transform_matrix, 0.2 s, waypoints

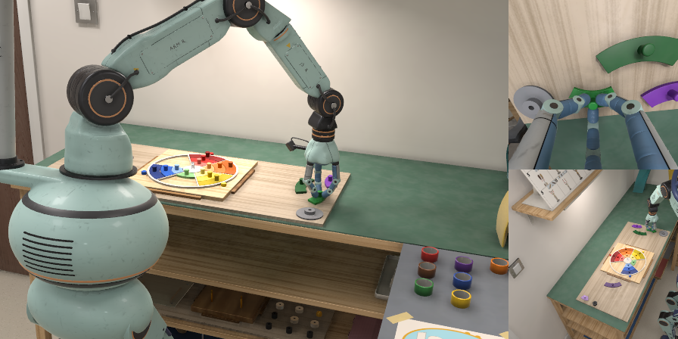R 386 -401 33, 0 0 -100, 80 -60 0, 11, tips 0 -14 147, 11 7 147, -12 7 147. Base. Camera -1238 -747 734, 89 29 -36, 32 -95 2
matrix: 0.601 0.800 0.002 0.386 0.800 -0.601 0.003 -0.401 0.003 0.000 -1.000 0.033; gripper: 0.011; thumb: 0.000 -0.014 0.147; index: 0.011 0.007 0.147; middle: -0.012 0.007 0.147
base: 0.000 0.000 0.000

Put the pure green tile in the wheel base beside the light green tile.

matrix: 0.601 0.799 0.002 0.385 0.799 -0.601 0.002 -0.397 0.003 0.001 -1.000 0.050; gripper: 0.000; thumb: 0.000 -0.004 0.142; index: 0.001 0.001 0.140; middle: 0.000 0.000 0.140
base: -0.001 0.000 0.000
